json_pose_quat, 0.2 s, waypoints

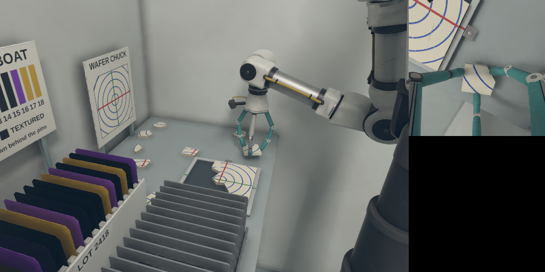R 97 -494 838, 0 -1 -100, -50 -86 1, 53, tips 0 -32 198, 29 17 199, -28 16 199. Base. Camera 458 304 1337, -21 -86 -47, -97 23 1
{"arm": {"position": [0.097, -0.494, 0.838], "rotation": [0.003, 0.965, -0.261, 0.000], "gripper": 0.053, "thumb": [0.000, -0.032, 0.198], "index": [0.029, 0.017, 0.199], "middle": [-0.028, 0.016, 0.199]}, "base": [0.000, 0.000, 0.000]}

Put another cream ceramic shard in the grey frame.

{"arm": {"position": [0.132, -0.489, 0.847], "rotation": [0.003, 1.000, -0.006, 0.000], "gripper": 0.038, "thumb": [0.000, -0.021, 0.196], "index": [0.011, 0.007, 0.194], "middle": [-0.012, 0.007, 0.195]}}
